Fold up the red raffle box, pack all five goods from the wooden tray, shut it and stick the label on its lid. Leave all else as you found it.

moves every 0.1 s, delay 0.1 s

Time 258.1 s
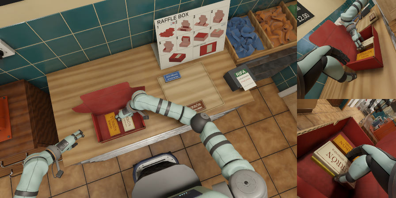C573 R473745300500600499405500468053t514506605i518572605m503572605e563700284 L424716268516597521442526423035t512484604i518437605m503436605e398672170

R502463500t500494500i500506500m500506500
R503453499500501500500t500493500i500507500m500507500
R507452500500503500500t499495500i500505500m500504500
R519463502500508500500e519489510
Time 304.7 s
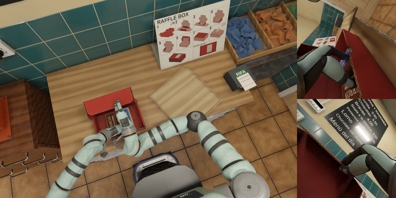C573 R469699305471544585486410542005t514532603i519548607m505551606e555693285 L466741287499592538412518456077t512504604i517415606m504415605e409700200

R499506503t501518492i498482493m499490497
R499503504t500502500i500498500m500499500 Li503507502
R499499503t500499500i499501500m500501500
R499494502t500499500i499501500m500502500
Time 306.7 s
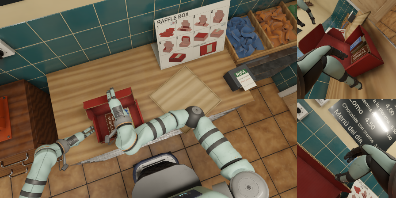C573 R467675307478573565476432569046t513510605i518568605m504569605e550682287 L424724274512596526426526438077t513506604i518419607m504415605e398679178

R493492517493500498500e495482504 L475509542496490492500
R493498519493500498500e496485503 L483511550497492493500
R493502518493500498500 L493512551497498494500
R493505515493500498500 L508514549496507495500
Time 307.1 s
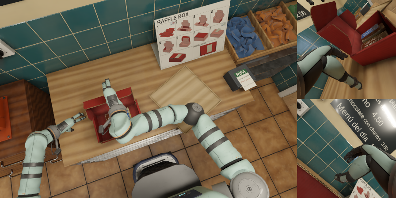C573 R463674315481581556474441576046t513510605i518568605m504569605e548676289 L416729294522595522436531430077t513506604i518419607m504415605e402688199

R494509512493500498500 L520515544496513496500
R495512510493500498500 L527515538498516497500
R496511506495499499500 L532514529499517497500
R499505501498499500500 L536514518500517498500
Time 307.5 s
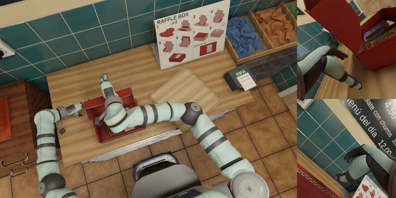C573 R460680320483586548472450582046t513510605i518568605m504569605e546674288 L426737311533594511424534445077t513506604i518418606m504415605e418690229

L538512509501517498500
R501498498500500500500 L537508503501516498500
L531505499501512499500e539483535
L518501497e522489519
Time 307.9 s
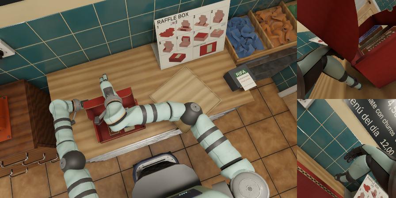C573 R460680320484587547472450582046t513510605i518568605m504569605e546674288 L440741314538592505415538463077t513506604i518418606m504415605e432687243

Le507496506
hold
hold
L502497497500500500500
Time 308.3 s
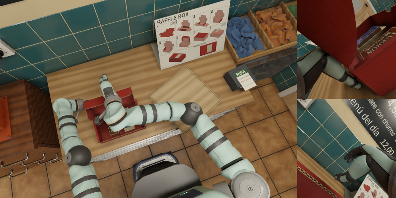C573 R460680320483587547472450582046t513510605i518568605m504569605e546674288 L442742314538592505414537465077t513506604i518418606m504415605e438684248

R503502498499500500500 L503497497
R504509494496500499500
R505512486494500498500 Le498503498
R507511476494500498500
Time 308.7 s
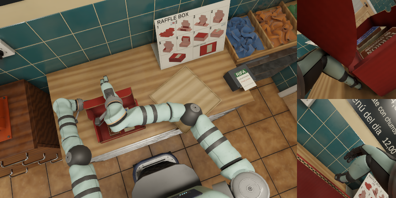C573 R461683318484589544471454584046t513510605i518568605m504569605e546676287 L442742314539592504414538465077t513506604i518418606m504415605e438683248

R508509470495500498500 Le493506494
R509509467495500498500 L502498495e484514484
R509513466494500497500t500499500 L502497493
R508521465491500497500t500498500e494525484 L502497494
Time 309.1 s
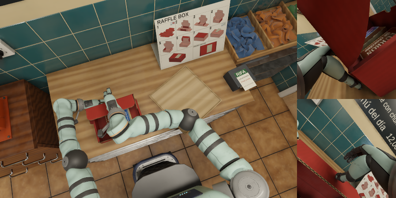C573 R464689303487593535469463588043t513512604i518568605m504568605e544687282 L442742313538592504414537465077t513506604i518418606m504415605e431689241

R507527466490500496500t500497500e495525482
R506530471491500496500t500496500e498518487
R504531478492501497500e502510494
R503529487493501498500t501496500e504508498
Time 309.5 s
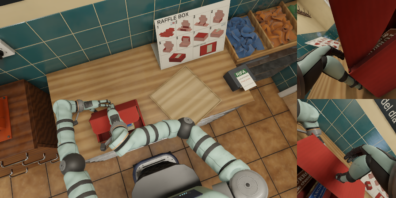C573 R466700291491597523468475591045t512511604i518568605m504568605e544694277 L442742312538592504414537465077t513506604i518418606m504415605e431689241

R502525495495500498500e506506500
R500520501e506502503
R500515502502500501500t502501501
R501514497508500503500t502504501
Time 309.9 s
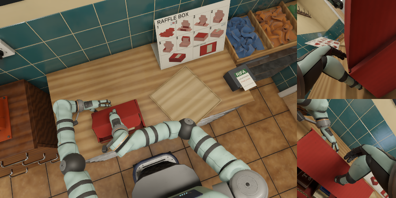C573 R466711289494598518468481593051t511505604i518568605m504568605e545697277 L443742312538592505414538465077t513506604i518418606m504415605e431689241

R502514494512500505500t502506501
R503514493513500505500t503508501
R503514493513500505500t502507500
R503514492514500505500t502507500
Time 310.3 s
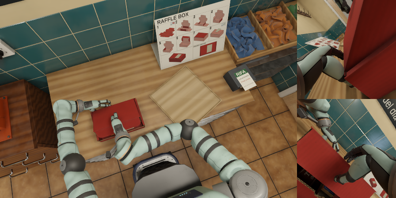C573 R467717287488593534469464588049t512507605i518568605m504568605e548700276 L442742312539592504414538465077t512506604i518418606m504415605e431689241

R503511494511500504500t502507500
Rt502507500
R501500500502500501500
Rt502506499 Lt501500500
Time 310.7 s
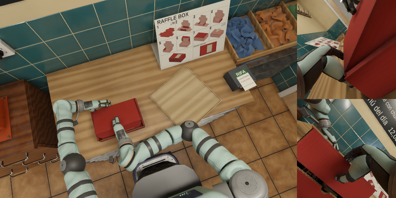C573 R467721285484588545471452583046t512509605i518568605m504568605e550702275 L443742312539592504414538465078t512507604i518418606m504415605e431689241

hold
R501502500503500501500t503505499e500497503
R502507498507500503500e500499501
R503510497509501503500e501503498
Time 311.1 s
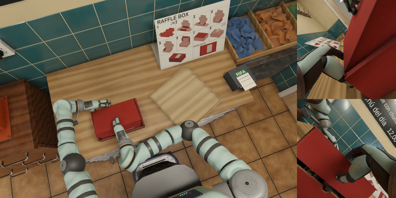C573 R467722285483586548471449581044t512512604i518568605m504568605e550702276 L443742312539592504414538465078t512507604i518418606m504415605e431689241

R503510495508501503500 Lt501500500
R502507494503500501500t502503501
R503501494495500498500t502502501
R503498495489500497500
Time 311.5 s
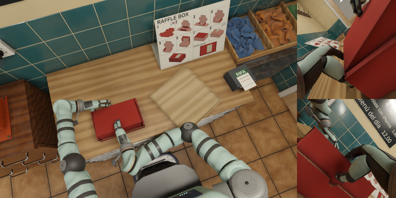C573 R468726283482583553473444578045t513511604i518569605m504569606e550704274 L443742312539592504414538465077t513506604i518418606m504415605e431689241

R502498496488500497500 Lt501501500
R502499496490500496500t499498500
R502499495491500496500t498497500i500498500m500497499e499499500
R502501495489500497500
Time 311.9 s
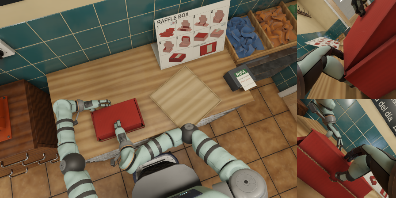C573 R469726281487591539470459586045t515513605i518570605m504571606e551706272 L442742312538592504414538465078t513507604i518418606m504415605e431689241

R503505496486500496500i500497500m500496499
R503508497485500495500t499499500 Lt500499500
R502509498486500495500m500496500
R502508499488500496500i500501500
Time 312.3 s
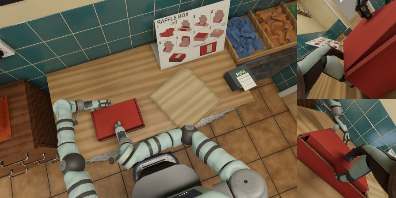C573 R470730279494599516468483593044t513511605i518568605m504569605e550707271 L442742312539592504414538465078t513506604i518417606m504415605e431689241

R501506499492500497500i500501500
R501504499496500498500
hold
hold
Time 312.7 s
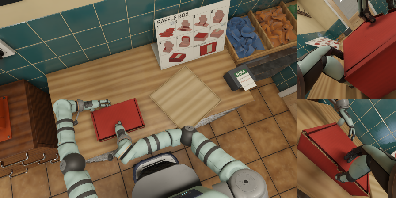C573 R470732279497600509467491594045t513511605i518569605m504568605e550708270 L443742312538592504414538465077t513506604i518417606m504415605e431689241

hold
R502488500t500505500i500495500m500495500e498496503 L496489501t500494501i500500499m500505500
R503476501e497495504 L491481503t500489500i500506499m500511500
R510472509499498500500i500495500m500495500e504495508 L491475501500498503500t500488500i500507499m500512500e489499492
R519474518499497500500t500501500i500498500m500500501e515495514 L492470499501495506500t500490499m500512500e474510475
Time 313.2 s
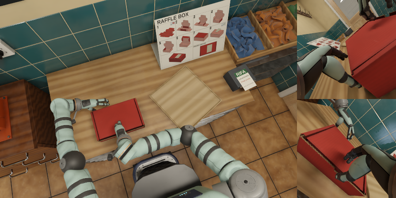C573 R470727279497600508467491594038t513513605i518565605m504564605e549707271 L440738313539592505414538465070t513502605i518419607m504419605e432686244

R527482527500495500500t500508499i500495500m500498500e528490524 L493469497502493508500t500490500i500506499m500511500
R535492535499494499500t500501500i500499500m500499500e541487531 L497472496501492509500t499495500i500510500m500505500
R538497538498493499500t500506499i500496499m500497499e547488528 L500476491500493510500t500495500i500504500m500504500
R538498539499493499500t500499500i500499500m500499500e547489521 L502481485499494510500i500504500
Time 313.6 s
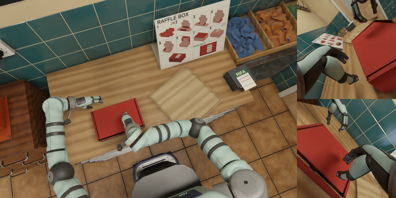C573 R483720293497600506459493591030t513518604i518561605m504562605e567702283 L436725313524597509414526456045t513489605i517431606m504433605e417688229

R538499539499493499500i500500501 L505487476497494510500
R537500538498493499500i500501500 L506493469495495510500t501487498i500509499m500505499
R535504536499493500500i500501500 L506496466493496509500t500499500i500503500m500501500
R533511534499494500500 L506497468493497509500
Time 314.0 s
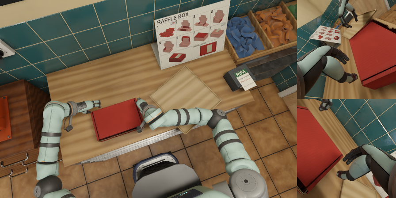C573 R497720308498600504450496587030t513518604i518561606m504561605e582699288 L437721304509599507415511448038t513485604i517434605m504435605e410687219

R523522524499496500500 L505498479495498506500
R512534513 L503499492
R505541505
R501542500
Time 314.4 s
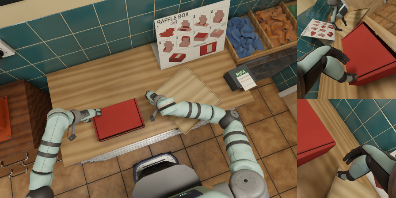C573 R507730319498600502445497583030t513518604i518561605m504561605e594700286 L438720294500600500417500445038t513486604i517435605m504435605e406685212

R500537498501500500500
R501529499
R505518506500502500500
R508506515500504500500
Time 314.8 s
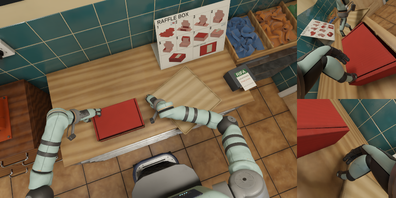C573 R508748320498600503445497583030t513518604i518561605m504561605e595707280 L438720294500600500417500445038t513486604i517435605m504435605e406685213

R508500520500506500500
R507498522500508500500
R506498522501509500500
R506498521501508500500e493494505
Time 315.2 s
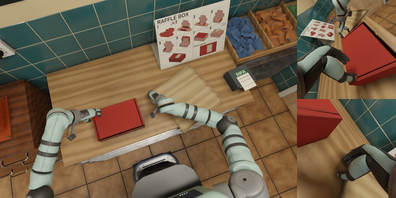C573 R511749328498600502452497588030t513518604i518561605m504560605e594706281 L438720294500600500417500445038t513486604i517435605m504435605e406685213

R507498521500508500500m499501500e494494506
R508499522500509501500e493495505
R509499521500509501500
R510498520501508500500m500502501 L501498499
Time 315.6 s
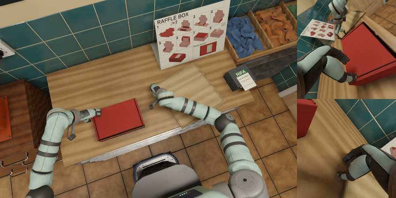C573 R513749338498600503464497593030t513518604i518561605m503560605e591704284 L438721294501600500417500445038t513486604i517435605m504435605e406685213

R510498520501508499500
R510498520500508500500
R507499513500506500500
hold
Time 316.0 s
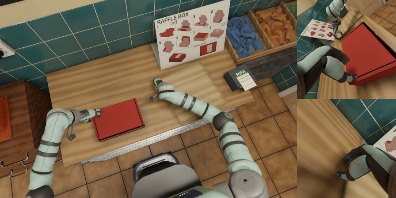C573 R517749347499600503476497597031t513518604i518561605m503561606e588702285 L438720294500600500417500445038t513486604i517435605m504435605e406685212

hold
R502498499
R502497499
R500487496m500500499
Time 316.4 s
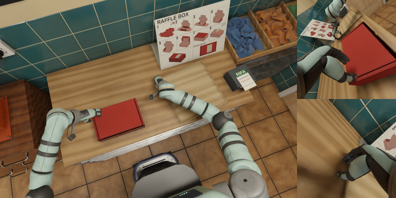C573 R518749348499600503478497597031t513518604i518561605m503562606e588702285 L438720294501600500416500445038t513486604i517435605m504435605e406685212

R500473491
R510464490501499501500
R523462493m500499500
R537470497502498500500
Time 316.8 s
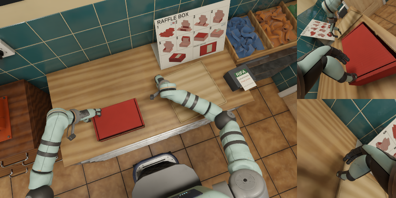C573 R521737345498600504477495597031t513518604i518561605m503562605e595700286 L438721294501600500416500445038t513486604i517435605m504435605e406685212

R549480501503497501500
R554485503503497501500e549487490
R555487502503498501500e549484488
R554487502503498501500
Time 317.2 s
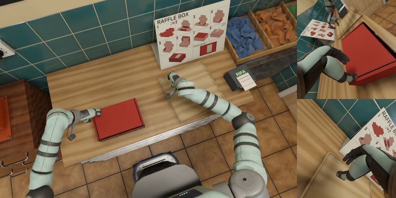C573 R538729346497600509474491596031t513518604i518561605m503561605e611696283 L438720294501600500416500445038t513486604i517435605m504435605e406685212

R553487503504497501500
R553487503504497501500
R553488503503497501500
R553489504503498501500
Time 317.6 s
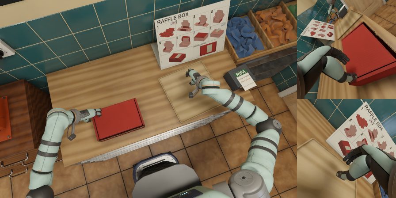C573 R562724348495599514471485594031t513518604i518561605m503561605e631688274 L438720294501600500416500445038t513486604i517435605m504435605e406685213

R554490505503499501500
R553493508503499500500
R552496511503500500500
R552497512502500501500
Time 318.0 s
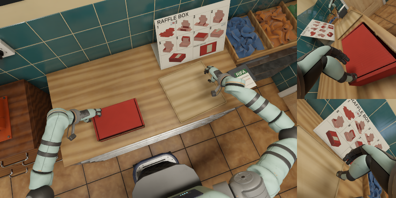C573 R586721350493598519468480593031t513518604i518561605m503561605e645677264 L438720294500600500416500445038t513486604i517435605m504435605e406685213

R552497512502500501500
R552497512503500501500
R552497511503500500500
R553497511502501500500
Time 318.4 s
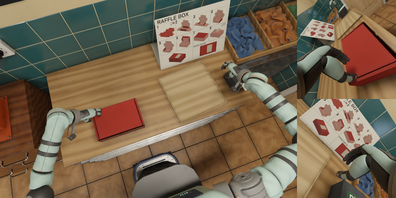C573 R609720356491597522468476592031t513518604i518561605m503561605e650669259 L438720294500600500416500445038t513486604i517435605m504435605e406685213

R553497511502500500500
R552498511503500500500
R552499511503500500500
R552500511503500500500
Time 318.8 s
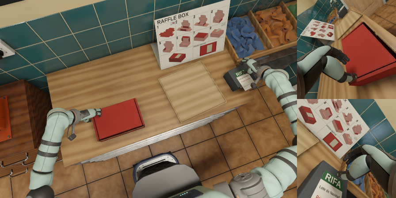C573 R633719362490596526469473591031t513518604i518561605m503561605e650672258 L438720294500600500417500445038t513486604i517435605m504435605e406685213

R548503511
R534515507502500500500
R517528503
R506535501
